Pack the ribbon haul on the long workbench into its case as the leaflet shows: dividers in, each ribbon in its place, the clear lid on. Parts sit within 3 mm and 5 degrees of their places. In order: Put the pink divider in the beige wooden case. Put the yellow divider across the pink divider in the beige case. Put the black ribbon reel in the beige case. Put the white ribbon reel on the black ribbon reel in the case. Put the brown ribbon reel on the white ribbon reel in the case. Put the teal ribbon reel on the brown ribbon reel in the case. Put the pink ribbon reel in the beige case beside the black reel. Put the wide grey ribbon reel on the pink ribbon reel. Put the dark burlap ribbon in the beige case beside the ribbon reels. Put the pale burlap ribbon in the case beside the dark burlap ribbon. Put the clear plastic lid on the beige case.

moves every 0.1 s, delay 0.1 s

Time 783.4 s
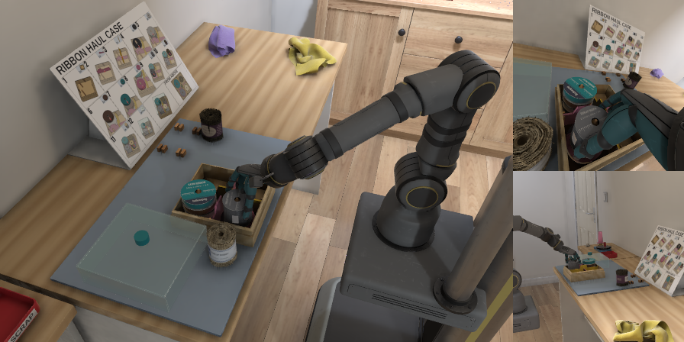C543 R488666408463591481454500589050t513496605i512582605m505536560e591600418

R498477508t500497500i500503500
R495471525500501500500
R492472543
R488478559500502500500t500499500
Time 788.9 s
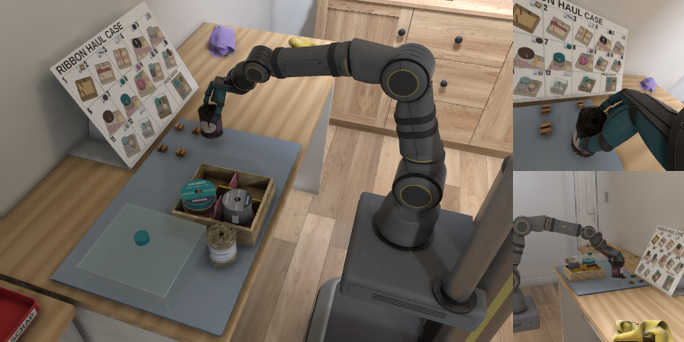C543 R469657478462591483458499591036t512507604i513574606m505537553e571603431

R507472438500490499500
R507475436500490499500
R507478436499491500500
R507483437499491500500
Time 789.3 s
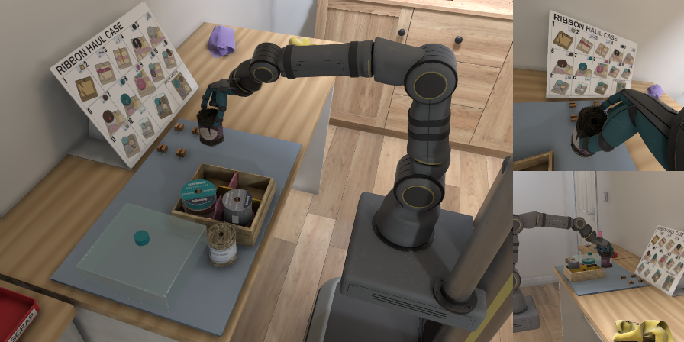C543 R471648459464591479449499586036t512507604i513574606m505538553e579600426

R507488441500491500500
R506496452500493500500
R504503464500495500500
R502505478
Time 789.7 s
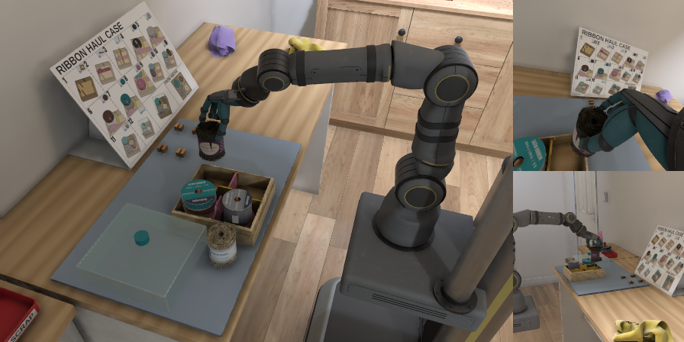C543 R473643440466591476441499581036t512507604i513574606m505538553e585600422

R501504489
hold
hold
hold
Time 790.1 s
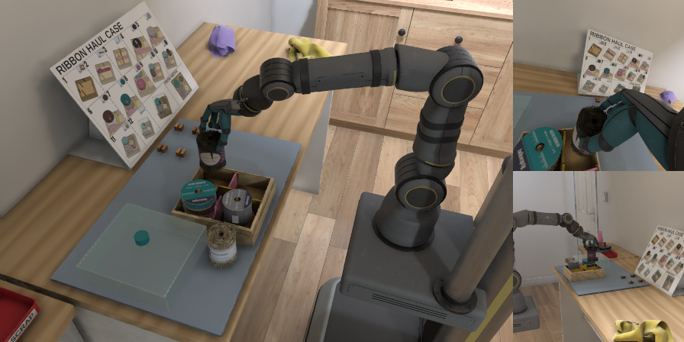C543 R474645434466591475440499580036t512507604i513574606m505538553e586600422

hold
R499505501
R499511501500500499500t503517499
R499520501
R500527500
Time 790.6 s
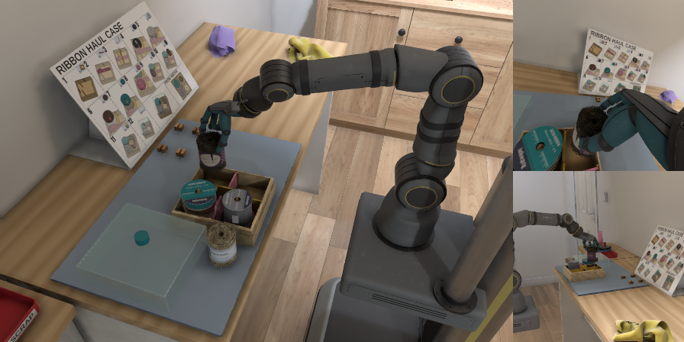C543 R474645434466591475439499580036t512507604i513574606m505538553e586600422

R500532500
R500534501
R500533501t500517498
R500531501
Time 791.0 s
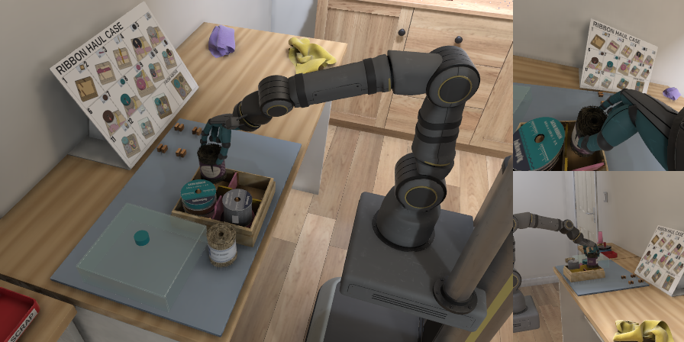C543 R474655434467591475440500580036t514507605i513574606m505538553e584600422

R500526501
R500520500t500513499i501487499
R500513500t500504500i500496500
R500507500t500499500i500501500
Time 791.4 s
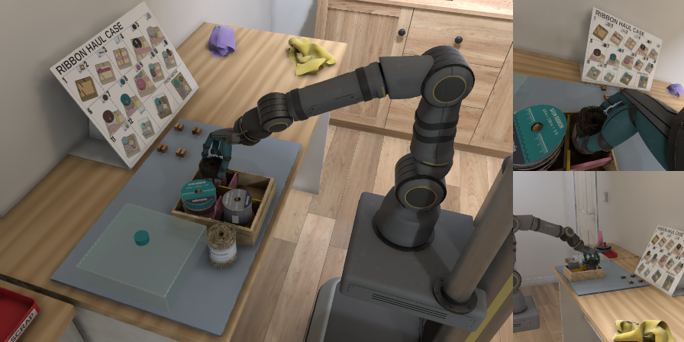C543 R474664434467591475440500580036t514507605i513574606m505538553e582600423

Rt500499500i500501500
Rt500498500i500501500
Rt500498500i500502500
R500500501t500493500i500506500m500500501
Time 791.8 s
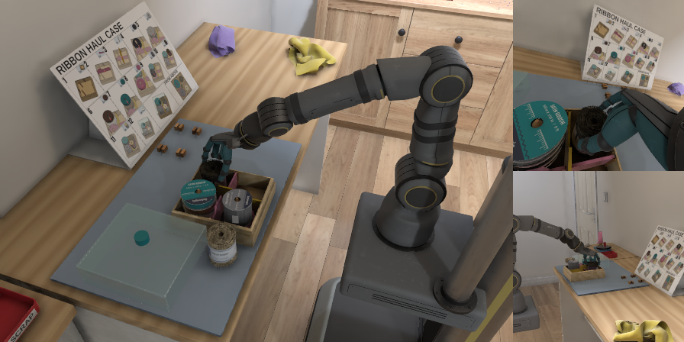C543 R474666434467591475440500580039t513505605i512576605m505538553e582600423

Rt500491500i500508500m500499505
Ri500505500m500498506
Rm500499506
Rt499499500m500500505
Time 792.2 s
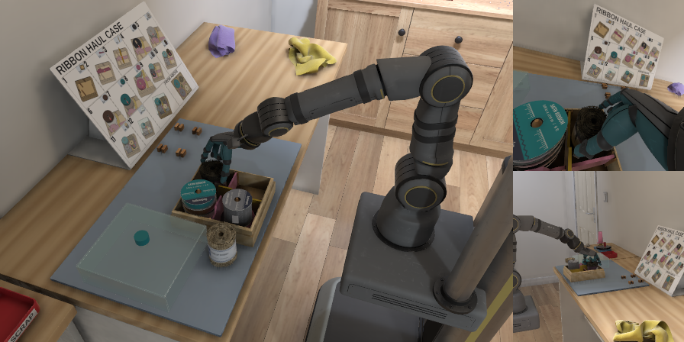C543 R474666434467591475440500580052t513496605i512584605m505537557e582600423

hold
R499499500
R498499500t500502500i500498500m500500501
Rt500508500i500493500
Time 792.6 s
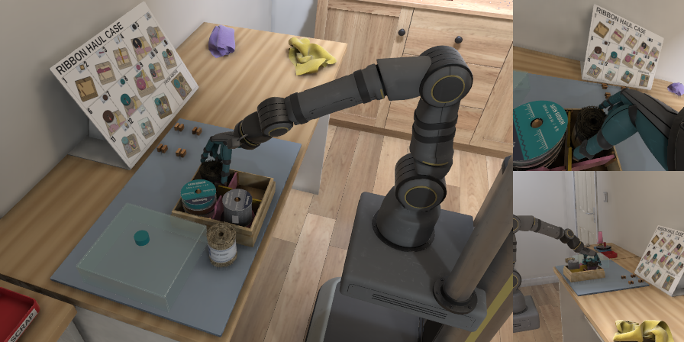C543 R474666434467591475440500580052t513495605i512583606m505537562e582600423

R498500501500500499500t500511500i500489500
R499501501t500510500i500490500
Ri500496500
Rt500502500m500500499
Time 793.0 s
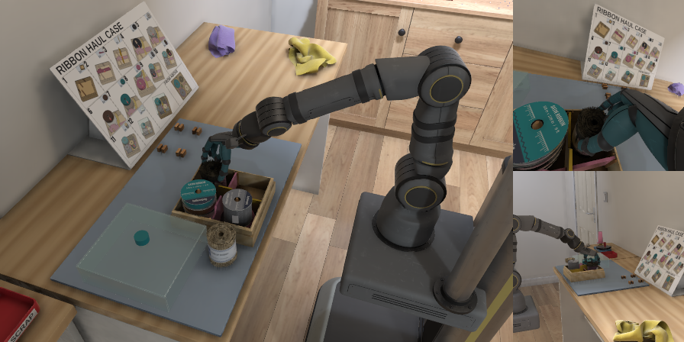C543 R473666434468591475440500580038t513505605i512574606m505536562e581600423

Rt500509500i501491500m500500498
Rt500515499i501485499m500500497
Rm500500497
Rt501517499i501484499m500500497
Ri502483499m500500497
hold
